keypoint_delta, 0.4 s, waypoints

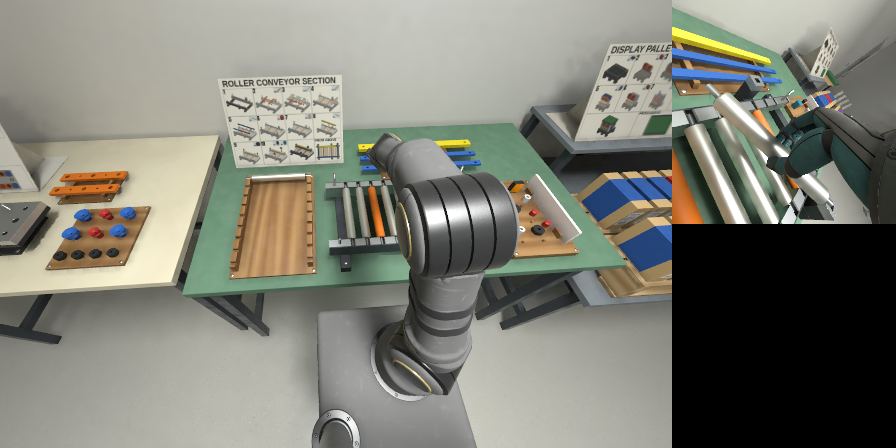R 209 512 470, 7 100 3, 90 -7 43, 20, tips 13 23 104, 19 56 105, 6 56 105. Base. Camera 1466, 0 82 57, 100 0 0

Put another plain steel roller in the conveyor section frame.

R622543509495499505474504476t501513496i499495499m500492497 B500500500
